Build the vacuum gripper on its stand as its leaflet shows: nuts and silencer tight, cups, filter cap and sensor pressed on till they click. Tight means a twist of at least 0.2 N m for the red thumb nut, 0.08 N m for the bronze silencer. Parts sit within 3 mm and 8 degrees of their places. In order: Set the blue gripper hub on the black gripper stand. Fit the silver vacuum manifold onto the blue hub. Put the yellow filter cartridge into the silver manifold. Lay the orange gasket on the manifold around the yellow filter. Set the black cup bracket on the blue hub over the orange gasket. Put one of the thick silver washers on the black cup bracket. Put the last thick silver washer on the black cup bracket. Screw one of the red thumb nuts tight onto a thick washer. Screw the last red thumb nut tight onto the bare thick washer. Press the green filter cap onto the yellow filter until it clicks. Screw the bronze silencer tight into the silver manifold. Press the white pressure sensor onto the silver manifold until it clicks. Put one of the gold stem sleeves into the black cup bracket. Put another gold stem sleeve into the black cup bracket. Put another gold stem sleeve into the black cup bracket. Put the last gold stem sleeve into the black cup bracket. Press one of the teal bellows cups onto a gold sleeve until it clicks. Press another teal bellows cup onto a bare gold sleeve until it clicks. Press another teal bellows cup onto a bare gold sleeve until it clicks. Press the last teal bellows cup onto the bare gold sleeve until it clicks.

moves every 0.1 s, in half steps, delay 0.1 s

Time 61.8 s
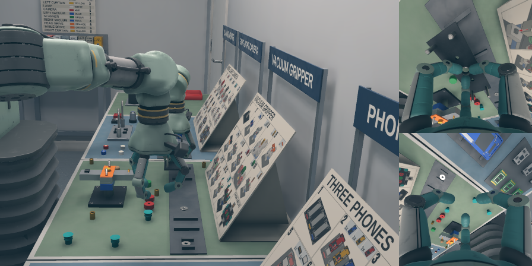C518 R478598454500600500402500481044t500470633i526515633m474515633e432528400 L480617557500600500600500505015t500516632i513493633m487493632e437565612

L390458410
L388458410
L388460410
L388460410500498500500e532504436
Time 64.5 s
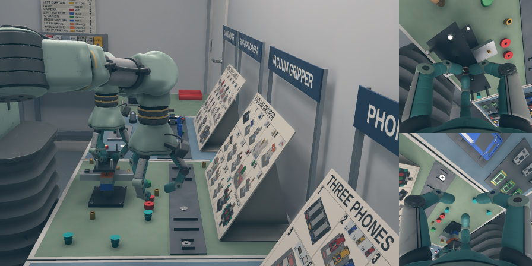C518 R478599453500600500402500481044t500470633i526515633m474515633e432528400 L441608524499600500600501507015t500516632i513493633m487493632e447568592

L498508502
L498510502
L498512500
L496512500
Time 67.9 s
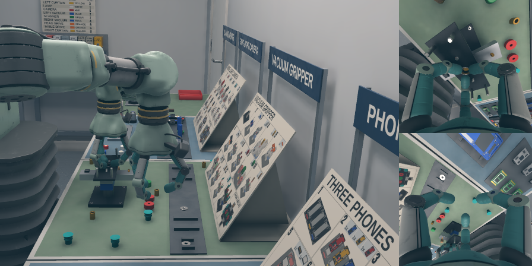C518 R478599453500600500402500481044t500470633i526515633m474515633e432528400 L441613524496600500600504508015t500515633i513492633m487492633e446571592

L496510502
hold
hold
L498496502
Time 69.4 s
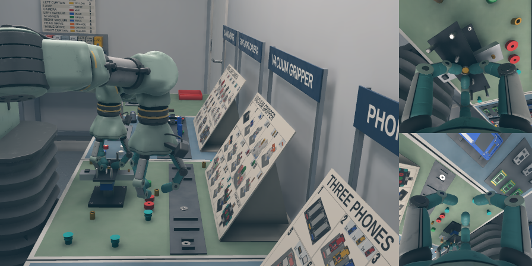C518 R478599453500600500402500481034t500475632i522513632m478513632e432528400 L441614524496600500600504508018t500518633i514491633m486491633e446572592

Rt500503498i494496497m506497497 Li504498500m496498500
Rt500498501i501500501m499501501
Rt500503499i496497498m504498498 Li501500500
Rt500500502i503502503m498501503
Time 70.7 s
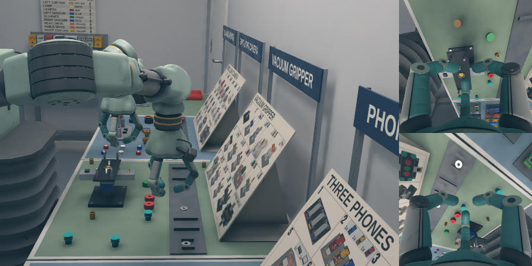C518 R485609479500600500400500495029t500477633i520511632m481511633e447534421 L447601543497600499582503557028t500522633i519489633m481489633e439564609

R532554634500532498500 L536492626504386498500e432490600
R532556630500532498500 L535492622504386498500e433492588
R529564622502528500500 L535492622504386498500e433492580
R526570603502524500500 L535492624504386498500e430486576
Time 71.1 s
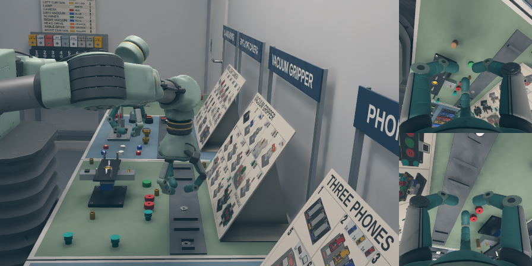C518 R490618500500600499401500512029t500477633i520511632m481511633e455542441 L453600563498600499535501594028t500522633i519489633m481489633e429563624

R516570569502516498500 L538492628502386498500
R508560538500510498500 L540492632502392498500
L540492632502400498500
R498518502 L535492624502416498500e445488545
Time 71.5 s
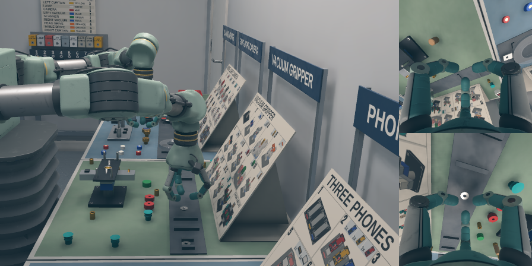C518 R493629509500600499402500519029t500477633i520511632m481511633e457549451 L460599583499600499476501597028t500522633i519489633m481489633e417561635

L530492604502440498500e458486533
L523494579502464498500e471486522
L513494545e485494509
Le494494502
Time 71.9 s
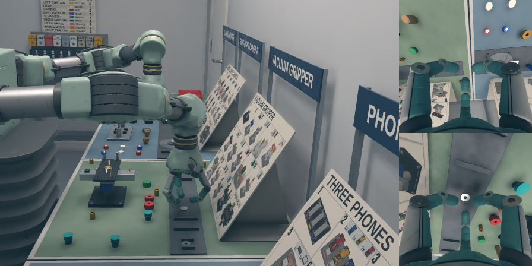C518 R493629509500600499402500520029t500477633i520511632m481511633e457550451 L464599598500600499451500587028t500522633i519489633m481489633e411559640

hold
hold
hold
R498496498
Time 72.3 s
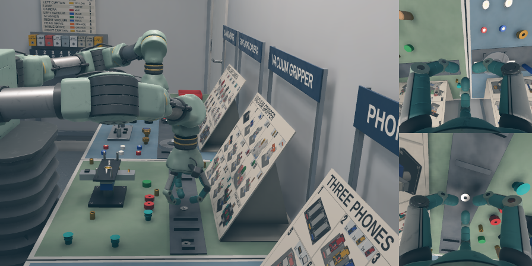C518 R493629509500600500402500520029t500477633i520511632m481511633e457550451 L464599599500600500451500587028t500522633i519489633m481489633e411559640

hold
L498498496
R500496494 L498496492
hold
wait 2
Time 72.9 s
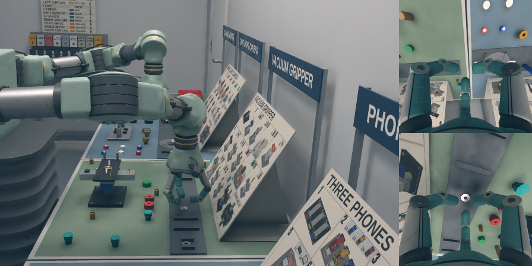C518 R493629509500600500402500520029t500477633i520511632m481511633e457550451 L464599598500600500451500587028t500522633i519489633m481489633e411559640

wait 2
Lt500503502i503499502m498499502
Lt500516511i515492511m485492511
Lt500537516i534481516m466481516
Lt500549511i541476511m459476511
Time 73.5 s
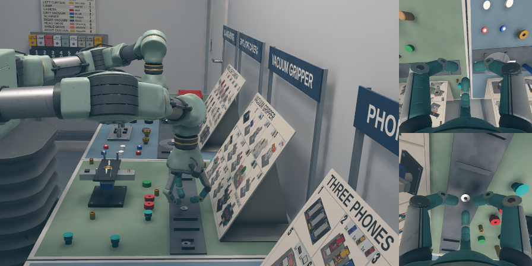C518 R493629509500600500402500520029t500477633i520511632m481511633e457550451 L464599598500600500451500587047t500532641i527484641m473484641e411559640

Lt500541503i534480503m466480503
Lt500525497i522487497m478487497
Lt500510498
Lm495497499
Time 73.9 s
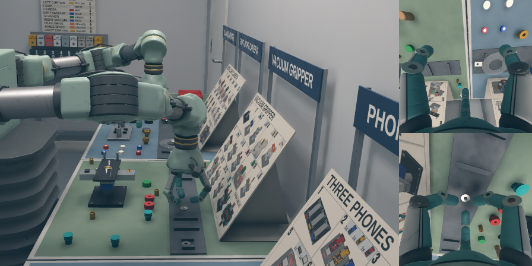C518 R493629509500600500402500520029t500477633i520511632m481511633e457550451 L464599598500600500451500587142t500580647i568461647m432461647e411559640

hold
hold
R496502498
R496506498
R496510498
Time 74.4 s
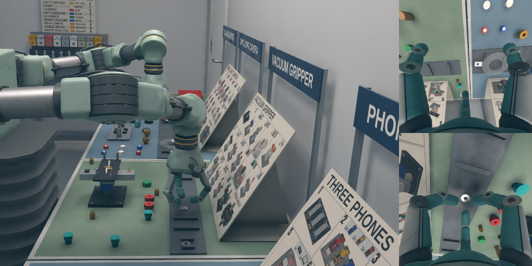C518 R493629509500600500402500520029t500477633i520511632m481511633e457550451 L464599598500600500451500587142t500582647i571459646m429459647e411559640

R498512498502500500500
R498514498
R498514498
R498514498
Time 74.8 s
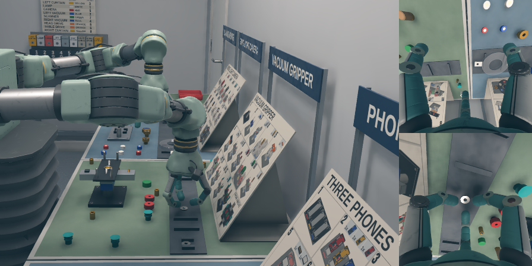C518 R493632509500600500402500520029t500477633i520511632m481511633e458552451 L464599598500600500451500587142t500582647i571459646m429459647e411559640

R498514498
R498514498
R498514498
R498512498
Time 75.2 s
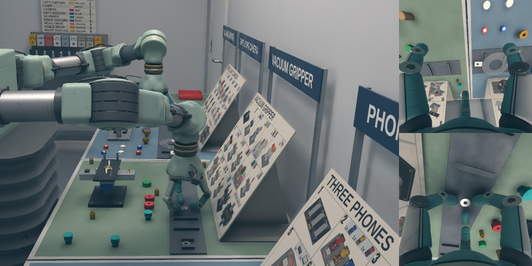C518 R493634509500600500402500520029t500477633i520511632m481511633e458554451 L464599598500600500451500587142t500582647i571459646m429459647e411559640

R498508498
R498498498
Rm499500500
Rt500499500
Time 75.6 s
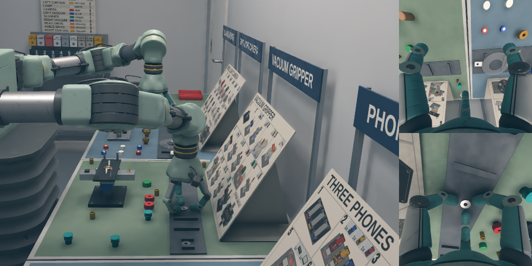C518 R493635509500600500402500520029t500477632i520511632m481511632e458554451 L464598598500600500451500587142t500582647i571459646m429459647e411559640

hold
hold
hold
Rt500505500i496498500m504498500
hold
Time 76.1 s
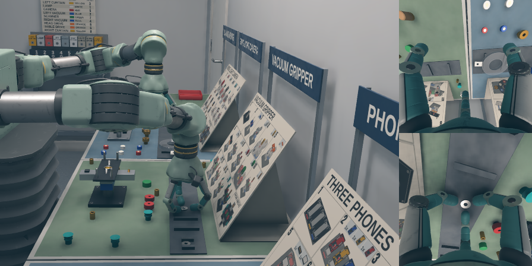C518 R493635509500600500402500520028t500478632i519511632m481511632e458554451 L464599598500600500451500587142t500582647i571459646m429459647e411559640

Ri496498500m504498500
R496500498t500503500i496498500m504498500
Rt500503500i496498500m504498500
Rt500503500i496498500m504498500
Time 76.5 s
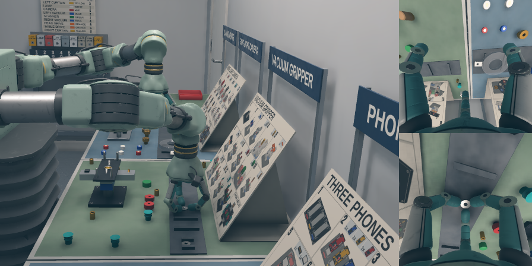C518 R493635509500600500402500520017t500483632i514508632m486508632e458554451 L464599598500600500451500587142t500582647i571459646m429459647e411559640

Rt500504500i496498500m504498500
Rt500499500i500499500m501500500
Rt500501499i497498498m503498498
Rt500502498i496497497m504497497
Ri496498497m504498497
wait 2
R498486496 Lt500495500i495503500m504503500
R494472498 Lt500488500i489506500m510506500
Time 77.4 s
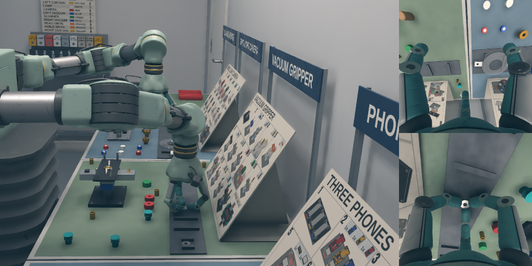C518 R493635509500600500402500520014t500484632i513507632m487507632e458554451 L464599598500600500451500587142t500581647i569460647m430460647e411559640

R480450499500496500500 Lt500489500i490506500m509505500
R460434504500488500500 Lt500491499i490506499m509505499
R432424508500476500500 Lt500494500i490506500m509505500
R409424511500466500500 Lt500495500i490506500m509505500
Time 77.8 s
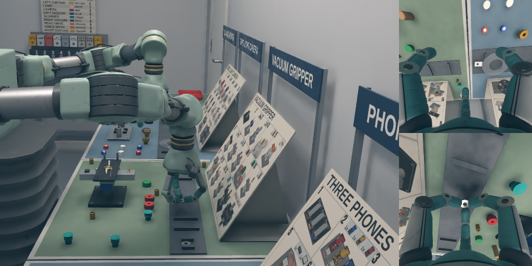C518 R487625510500600500401500513014t500484632i513507632m488507632e457548449 L464599598500600500451500587112t500566647i554469646m444468647e411559640

R395428512500458500500 Lt500494500i495503500m510506500
R393434512500454500500 Lt500493500i495502500
R396440510500450500500 Lt500492500i496502500m503502500
R399444512500450502500 Li499500500
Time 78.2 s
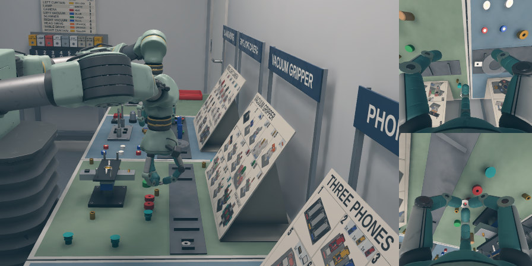C518 R471615512501600500401501488014t500484632i513507632m488507632e455538446 L464599598500600500451500587096t500558647i548472646m452472647e411559640

R399446512500450502500 Lt500496500i489507500m511506499
R399444512500450502500 Lt500501500i499501500m502501500
R395444512500450500500 Lt500500499i499501500m501500500
R391448515500452500500 Lt500498500i504498500m496498500
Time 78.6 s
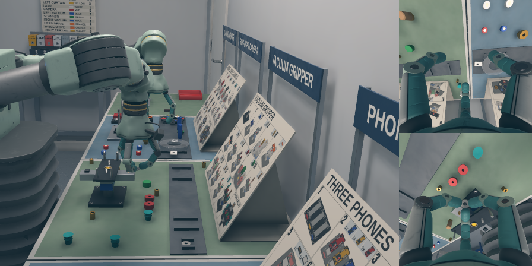C518 R457608514500600501406501465014t500484632i513507632m488507632e453531446 L464599598500600500451500587090t500557647i544475647m456474647e411559640

R399474512500458500500 Lt500497500
R412504509500466502500
R442528505500476502500
R468536502500486502500
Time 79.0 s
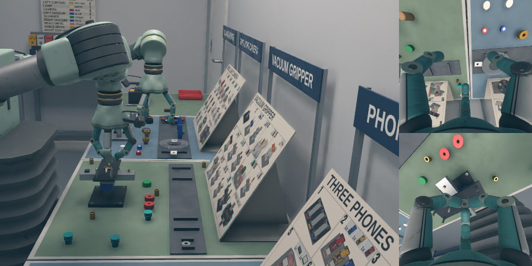C518 R443606516500600500415500447014t500484632i513507632m488507632e452529449 L464599598500600500451500587091t500554647i546474647m454474647e411559640

R488528501
hold
hold
Rm503497498
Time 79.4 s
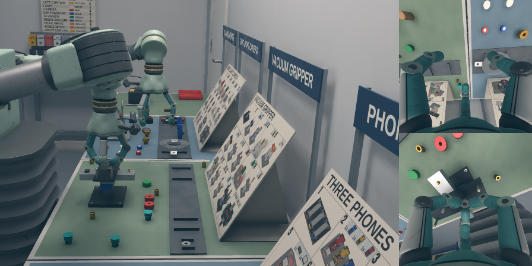C518 R442610517500600500417500444014t500484632i513507632m488507632e453531450 L464599598500600500451500587091t500554647i546474647m454474647e411559640

hold
hold
hold
hold
hold
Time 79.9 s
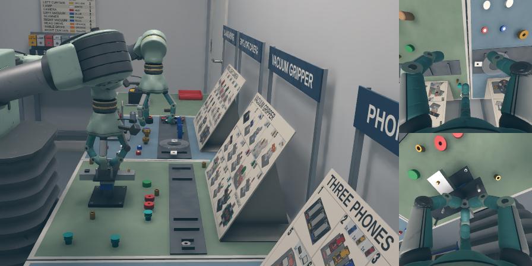C518 R442610517500600500417500444014t500484632i512507632m487507632e453531450 L464599598500600500451500587091t500554647i546474647m454474647e411559640

R498498496
R496500496504500498500
R496502496506500498500
R496506496
R498510496
R498514496
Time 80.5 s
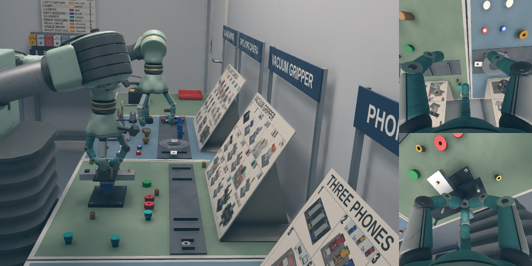C518 R441611516501600503417502444014t500484632i512507632m487507632e454532449 L464599598500600500451500587091t500554647i546474647m454474647e411559640

R498514498
R498514498
R496514498
R498510498
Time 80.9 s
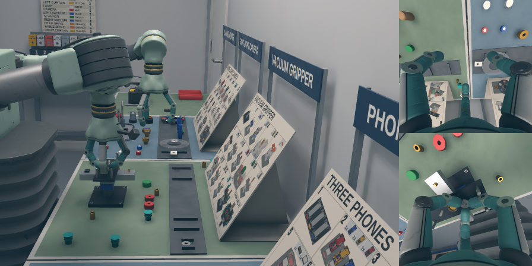C518 R442613516501600503417502444014t500484632i512507632m487507632e454534449 L464599598500600500451500587091t500554647i546474647m454474647e411559640

hold
hold
R498500498t500503498i498498499
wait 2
Rt500502499i498499499m502498499
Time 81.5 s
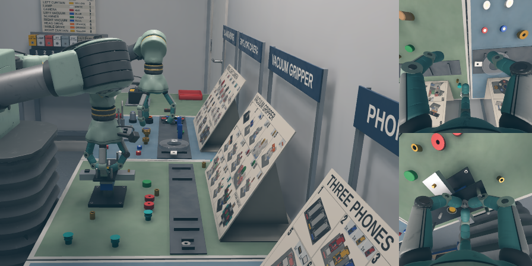C518 R441615516501600503417502444014t500484632i513507632m487507632e454535449 L464599598500600500451500587091t500554647i546474647m454474647e411559640

Rt500501500i499500500m501500500
Rt500499500i501501500m499501500
Rt500497500i502501500m498501500
Rt500495500i504502500m496502500
Ri504502500m496502500
Rt500498500i504502500m497502500
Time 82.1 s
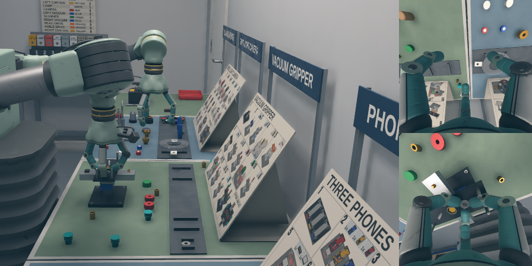C518 R441615516501600503417502444020t500480632i515508632m485508632e454535449 L464599598500600500451500587091t500554647i546474647m454474647e411559640

hold
R498490498
R498468498
R502440494500502500500
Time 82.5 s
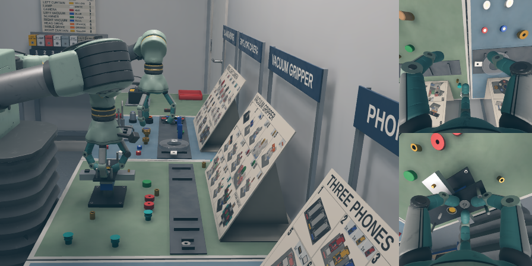C518 R441614516501600503417502444025t500479632i518510632m483510632e454534449 L464599598500600500451500587091t500554647i546474647m454474647e411559640

R515412481500508500500
R534408462500514500500i500500501
R560440434500520500500
R581484413498524502500
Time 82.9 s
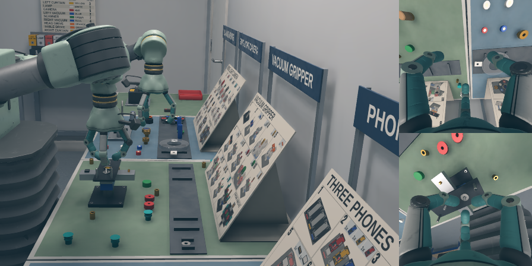C518 R444603514501600503415502448025t500479632i518510632m482510632e451527442 L464599598500600500451500587091t500554647i546474647m454474647e411559640

R594522398498528502500
R600542394498530502500
R600548394498532500500m499501500
R598550394498532500500
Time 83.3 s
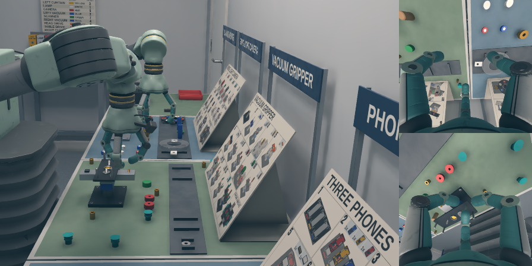C518 R459605499500600502408501461025t500479632i518510633m482510632e449531428 L465599598500600500451500587091t500554647i546474647m454474647e411559640

R598550394498532498500
R598550394498532498500
R598552394498530500500
R598554396498528500500
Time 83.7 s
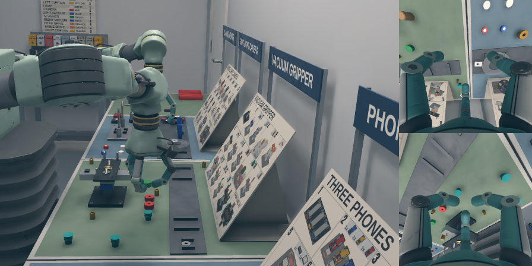C518 R474613483500600501403500477026t500479632i518510633m482511632e447537418 L464599598500600500451500587091t500554647i546474647m454474647e411559640

R592562400498526500500
R581566413498522498500e503542488
R556568439498516498500e508544498
R532560464e508536504
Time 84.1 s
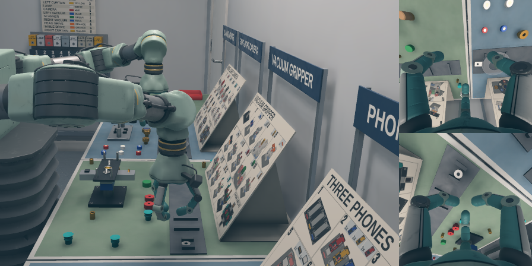C518 R489623468499600501400499491026t500479632i518510633m482511632e447544415 L464599598500600500451500587091t500554647i546474647m454474647e411559640

R513540483
hold
hold
hold
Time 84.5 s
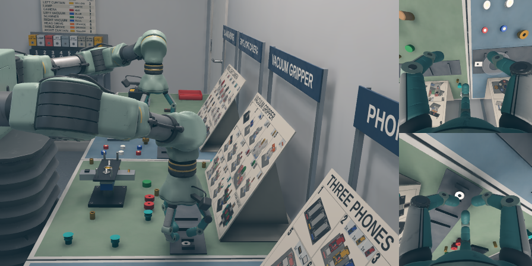C518 R492629465500600500400500494026t500479632i518510633m482511632e447547415 L464599598500600500451500587091t500554647i546474647m454474647e411559640

hold
hold
Rt500494500i506503500m495503500
Rt500489501i510506500m491505500
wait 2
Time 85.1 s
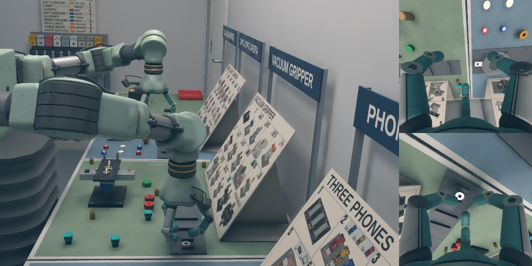C518 R492630465500600500400500494040t500471633i524514633m476514632e447547415 L464599598500600500451500587091t500554647i546474647m454474647e411559640

Rt500498500
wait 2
R498500498
R498504500
R496510500
